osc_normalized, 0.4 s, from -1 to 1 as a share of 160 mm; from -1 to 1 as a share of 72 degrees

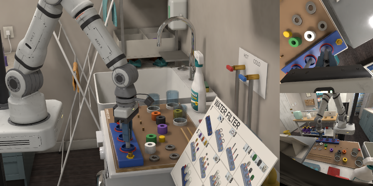R 450 -232 91, 0 0 -100, -39 -92 0, 15. Base. Camera 450 -1549 708, 3 94 -33, 100 -5 -3

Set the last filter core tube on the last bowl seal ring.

[0.000, -0.001, -0.036, 0.000, 0.000, 0.000, 0.99, 0.000, 0.000, 0.000]
